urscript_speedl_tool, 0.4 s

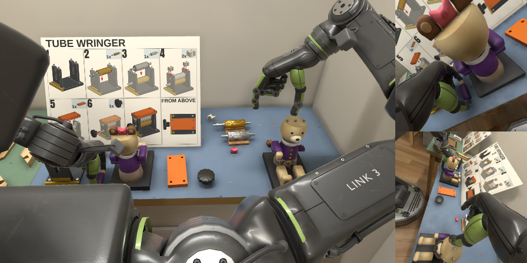R 172 354 533, -5 98 -17, -96 -1 27, 45, tips 15 6 125, 15 88 125, 6 44 74, -10 40 66, -21 39 59. L -240 529 487, 0 100 0, 4 0 -100, 32, tips 15 -14 125, 15 -79 126, 6 -43 74, -10 -40 66, -21 -39 59. Camera 546, 0 62 78, 100 0 0

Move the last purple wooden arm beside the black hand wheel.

speedl(in_tool([0.000, 0.000, 0.000, 0.00, 0.00, 0.00]), a=5) # right
rq_move(136) # right
set_thumb([0.000, 0.000, 0.000]) # right
set_index([0.000, 0.000, 0.000]) # right
set_middle([0.000, 0.000, 0.000]) # right
set_ring([0.000, 0.000, 0.000]) # right
set_little([0.000, 0.000, 0.000]) # right
speedl(in_tool([0.000, 0.000, 0.000, 0.00, 0.00, 0.00]), a=5) # left
rq_move(213) # left
set_thumb([0.002, -0.034, -0.007]) # left
set_index([0.004, 0.040, -0.009]) # left
set_middle([0.000, 0.000, -0.008]) # left
set_ring([0.000, 0.000, -0.008]) # left
set_little([0.002, 0.000, -0.006]) # left
